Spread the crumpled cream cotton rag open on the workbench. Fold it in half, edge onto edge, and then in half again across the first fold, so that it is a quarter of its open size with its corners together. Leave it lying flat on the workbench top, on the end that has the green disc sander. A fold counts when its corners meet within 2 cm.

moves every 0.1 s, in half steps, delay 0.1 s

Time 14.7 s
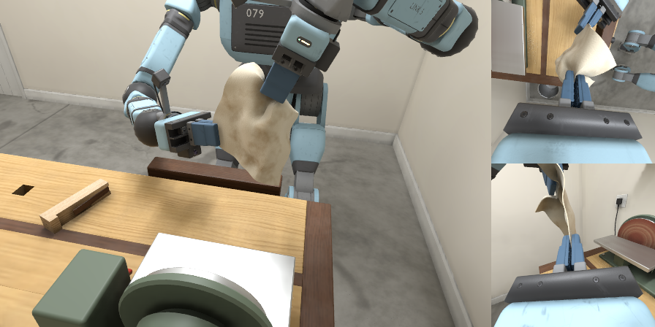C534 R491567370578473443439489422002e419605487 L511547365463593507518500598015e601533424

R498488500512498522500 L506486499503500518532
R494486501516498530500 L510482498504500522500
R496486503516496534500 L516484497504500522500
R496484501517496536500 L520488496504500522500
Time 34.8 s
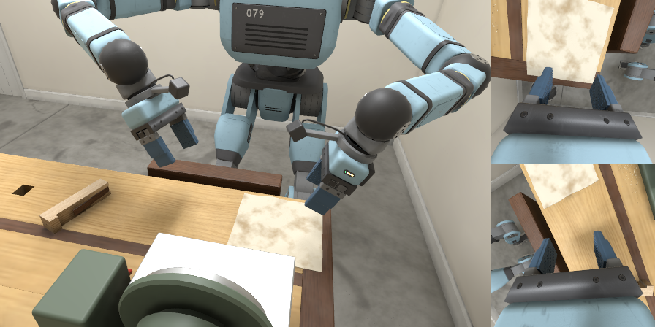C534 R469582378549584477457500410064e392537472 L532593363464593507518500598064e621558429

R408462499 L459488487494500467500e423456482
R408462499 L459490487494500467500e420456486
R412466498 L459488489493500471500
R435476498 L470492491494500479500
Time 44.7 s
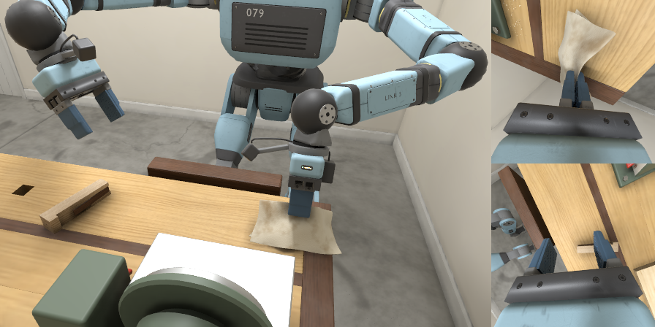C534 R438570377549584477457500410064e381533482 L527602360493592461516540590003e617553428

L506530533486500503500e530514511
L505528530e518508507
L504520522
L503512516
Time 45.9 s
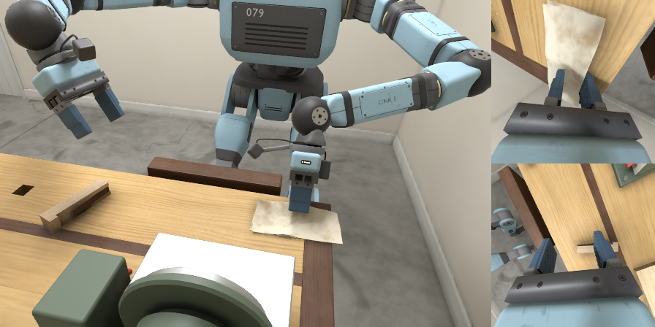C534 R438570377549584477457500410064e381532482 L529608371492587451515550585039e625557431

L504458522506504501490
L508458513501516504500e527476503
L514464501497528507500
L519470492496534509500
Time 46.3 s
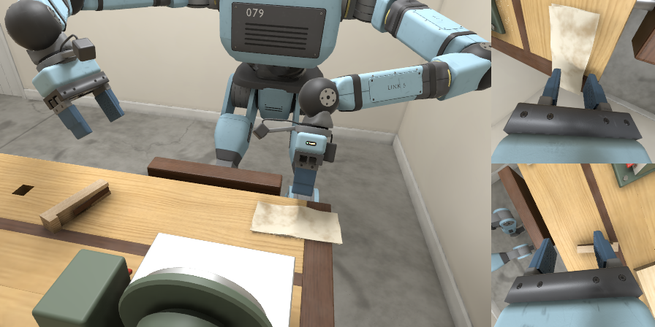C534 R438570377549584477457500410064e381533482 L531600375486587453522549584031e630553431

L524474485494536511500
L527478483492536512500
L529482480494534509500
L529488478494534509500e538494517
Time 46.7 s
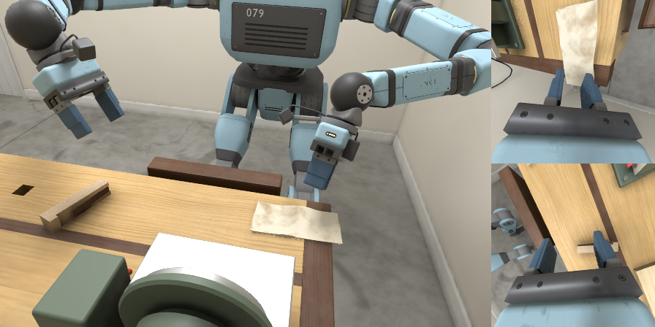C534 R438570377549584477457500410064e381533482 L536594372467583455540555573030e641551435

L529490478494534511500e536496518
L529492478494536511500e532504519
L529494478494536509500e525508516
L529498478492534510500e521510514
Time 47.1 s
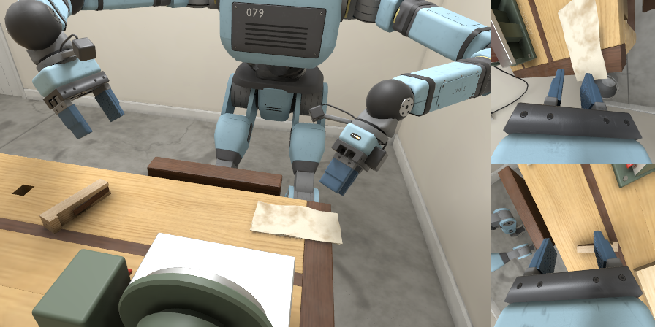C534 R438570377549584477457500410064e381532482 L543592367449578463553562558030e648551439

L530498476492534510500
L528500476494536509500
L529504478494536509500
L529508478494536511500
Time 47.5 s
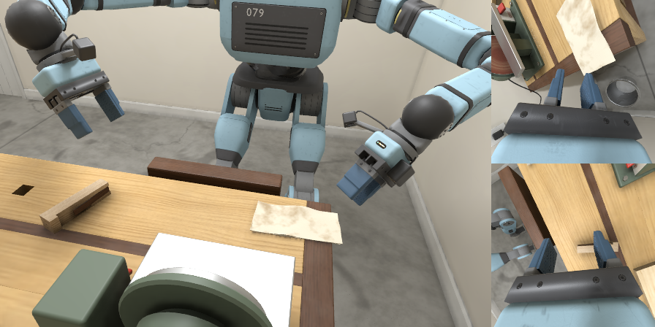C534 R438570377549584477457500410064e381532482 L549592362435572474561569539030e652554442

L529510478494536509500
L527514479492536510500
L525518479492534510500
L521524482494534509500
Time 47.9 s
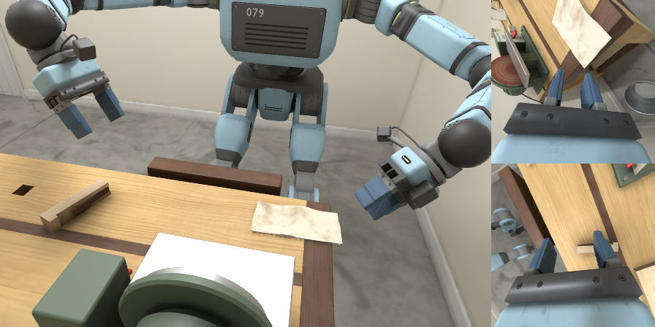C534 R438570377549584477457500410064e381532482 L555595357425565490563575518030e650561443

L518528487494536509500
L513534492494536509500
L507536495494532509500
L502528498495524507500
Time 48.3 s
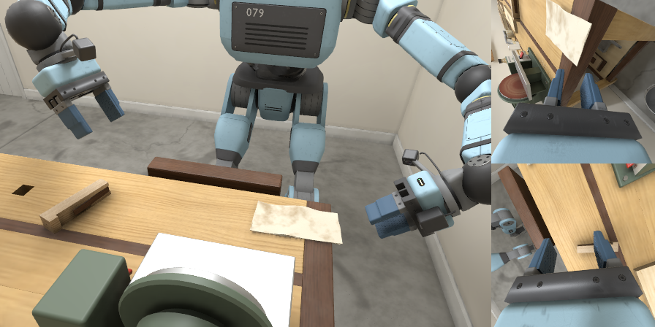C534 R438570377549584477457500410064e381532482 L559601354420559508559581497030e642567440

L500518500497516505500
hold
L498502502
hold
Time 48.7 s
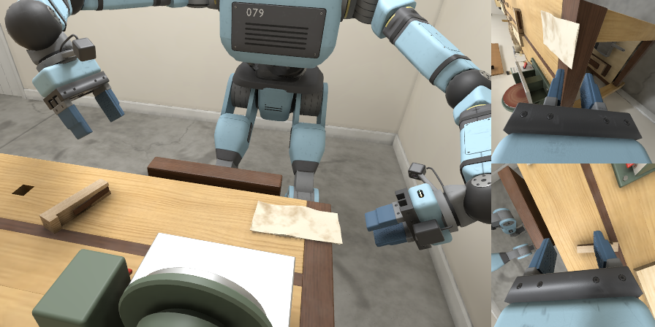C534 R438570377549584477457500410064e381532482 L559604354419557515556582490030e636570439

hold
L494508503
L487516508500498498500
L478524514e505506505
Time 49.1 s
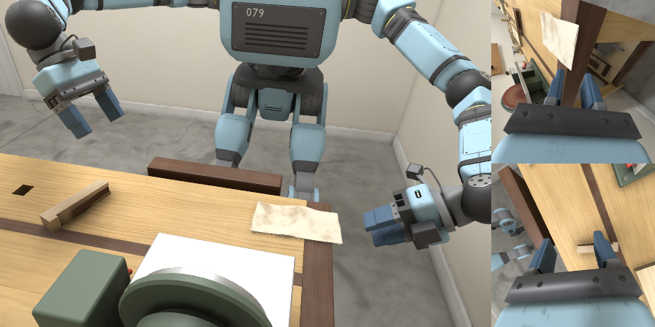C534 R438570377549584477457500410064e381532482 L558606355419557515556582490030e637570439

L473528517500496500500
L467526518500496500500
L464520517500496500500
L465512510
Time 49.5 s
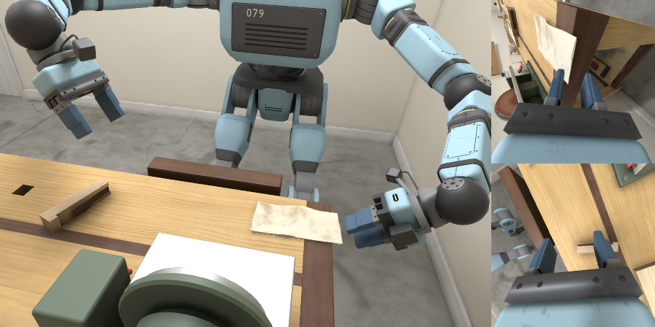C534 R438570377549584477457500410064e381533482 L552611359419558513557582492030e637573440

L470502505
L478498504
L484496503500500500486
L490494502
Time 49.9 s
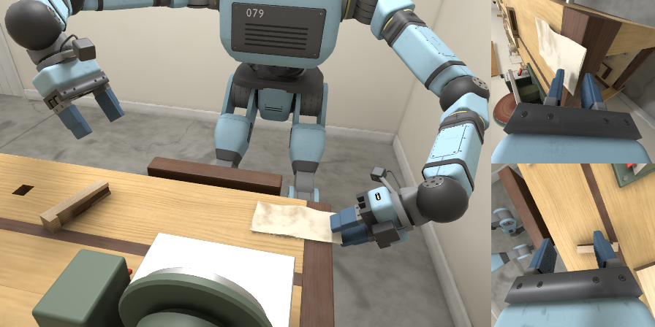C534 R438570377549584477457500410064e381533482 L546612360419558512557582492030e635574440

L494494501498500500470
L494494499
L496494501
L496494501
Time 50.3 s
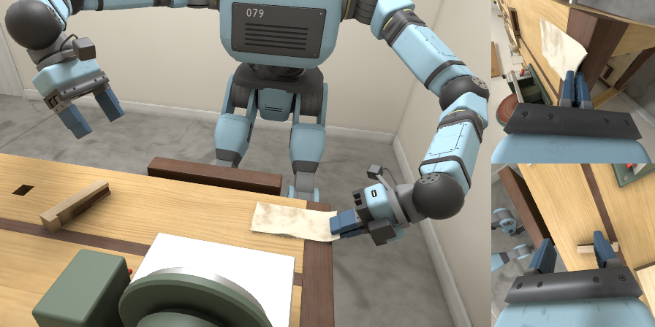C534 R438570377549584477457500410064e381533482 L544610360419558511557582491003e634574440

hold
hold
hold
L500492500501500494500
L498482500499500484500
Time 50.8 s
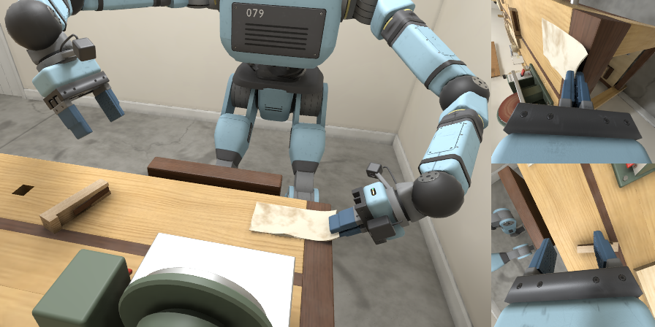C534 R438570377549584477457500410064e381533482 L544610360419558511557582491003e634574439

L494472501495500474500e503452483
L490466502494500469500
L488464502496500466500
L484468503496500466500
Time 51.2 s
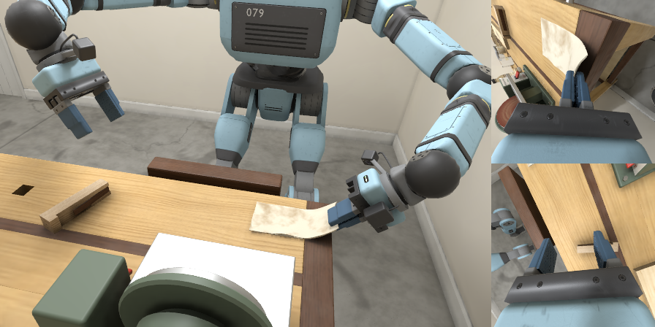C534 R438570377549584477457500410064e381532482 L542604361430571510570570490003e635565436

L478470502496500466500
L474472503496500466500
L472476503495500464500
L469482506495500464500e453450478
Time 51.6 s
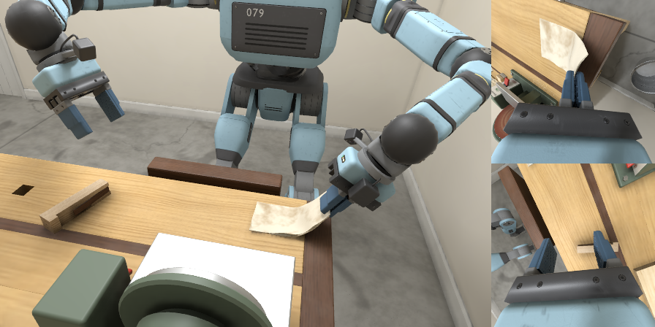C534 R438570377549584477457500410064e381532482 L538598361451587507586550488003e629554431

L466486504496500466500
L466490504494500467500
L464496505493500465500
L464500505495500464500
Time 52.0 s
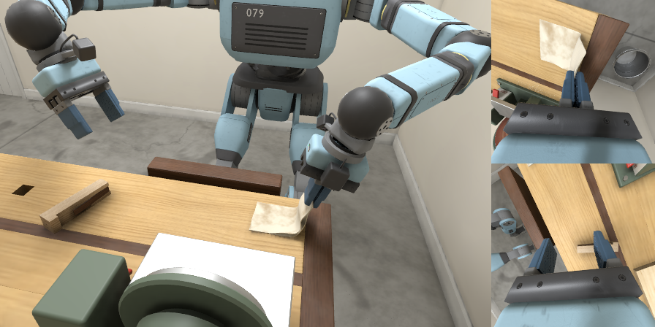C534 R438570377549584477457500410064e381533482 L531594362475597504596525487003e617545427

L464504505496500466500
L465510507496500466500
L467512506494500467500
L468516504494500467500e421486500
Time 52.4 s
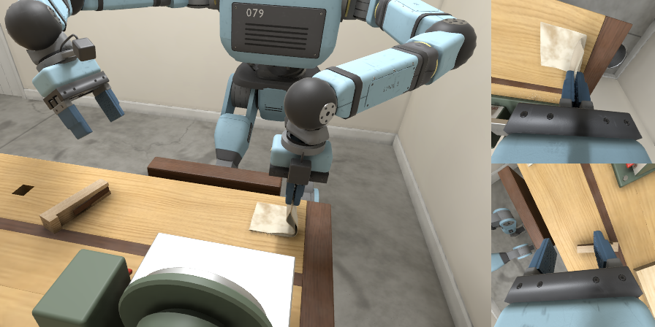C534 R438570377549584477457500410064e381533482 L523595363501600500599499486003e601540424

L472522503495500464500e416492505
L474526503495500464500e414502510
L476530504494500467500e419506513
L482532503494502467500
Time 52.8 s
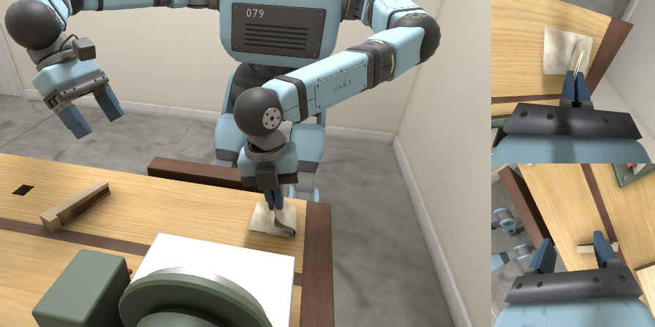C534 R438570377549584477457500410064e381533482 L517600364528596497595472487003e583539425

L488532502496502466500
L490532502496500466500
L494526501495500474500
L498516500497500484500
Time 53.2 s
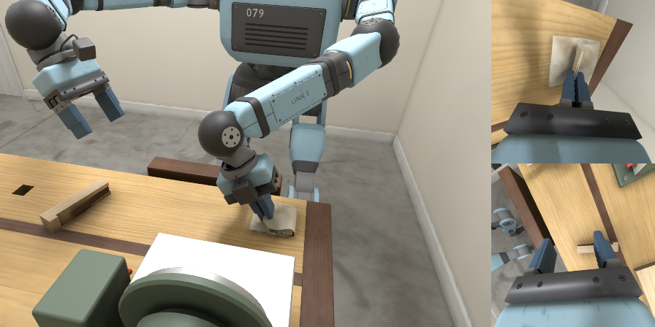C534 R438570377549584477457500410064e381533482 L514607365551586493585449488003e565543430

L502508500
hold
hold
L498502500
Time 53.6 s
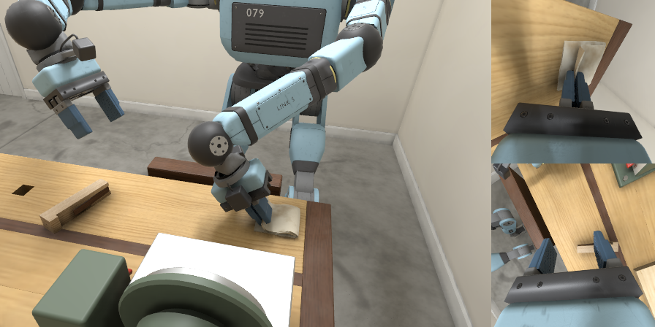C534 R438570377549584477457500410064e381533482 L513609365557582492581443488003e560546431

L496500501500500500519
hold
L498496500500500500527
L494488501
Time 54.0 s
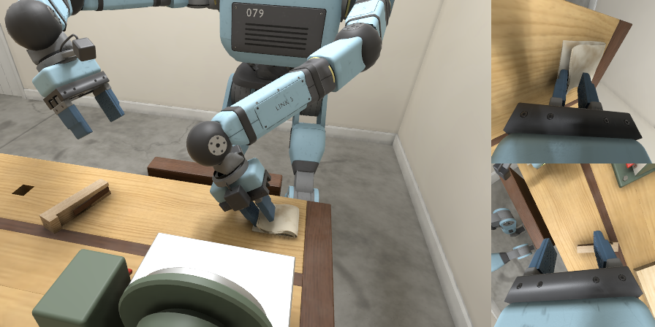C534 R438570377549584477457500410064e381533482 L513608365557582492581442489029e560546432

L488484502500500502504
L482468501502500510500
L478454504501500518536
L490432502503500526500e551450480
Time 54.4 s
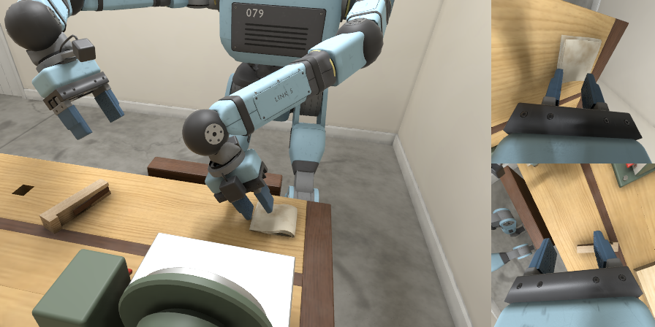C534 R438570377549584477457500410064e381533482 L510603365553585493584447488044e560543431

L509414502505502530500e578438473
L536412499506502531500
L559422499506502531500
L577440498506502531500
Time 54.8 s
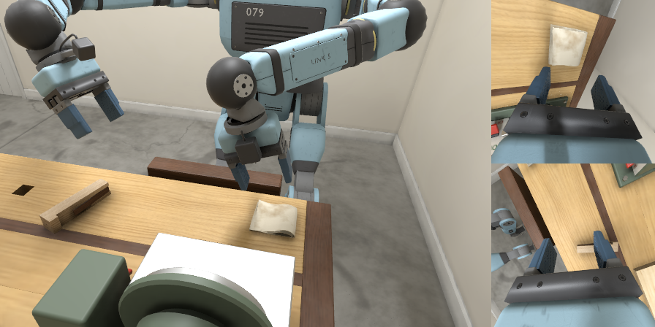C534 R438570377549584477457500410064e381532482 L514585366533594495593467486070e576532426

L587450496506502531500
L593460495508502531500e635490506
L591466495505502530500e620492510
L569478498504502524500
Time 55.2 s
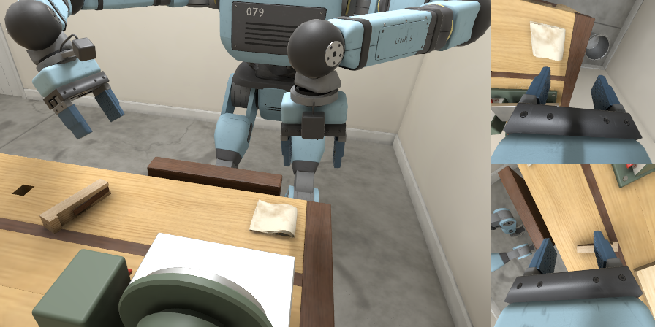C534 R438570377549584477457500410064e381532482 L533575365509600498598490483070e606528425

L542490498505500513500
L518496499503500506500
hold
hold
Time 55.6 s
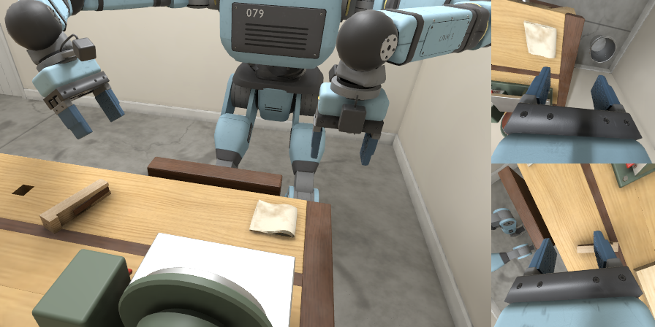C534 R438570377549584477457500410064e381533482 L541572365500600500598500482070e619528427

L500500500
hold
hold
hold
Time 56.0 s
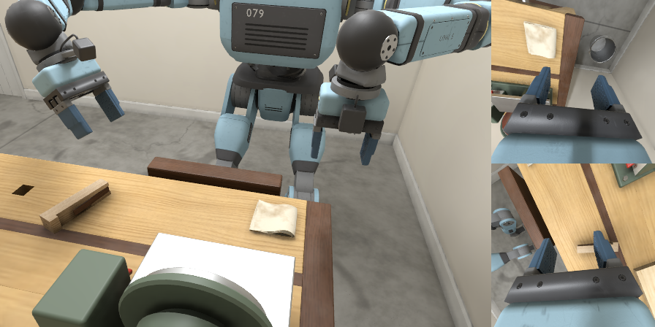C534 R438570377549584477457500410064e381533482 L541572365500600500598500482070e619528427

hold
hold
hold
hold
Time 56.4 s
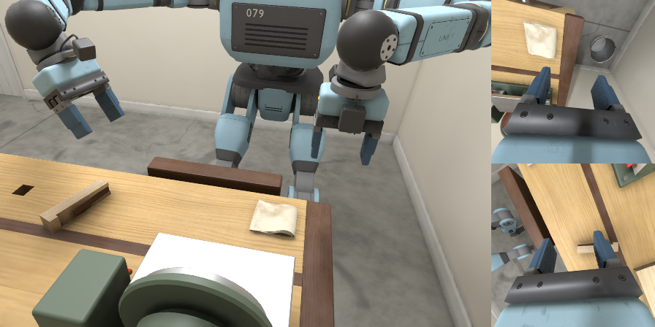C534 R438570377549584477457500410064e381533482 L541572365500600500598500482070e619528427

done
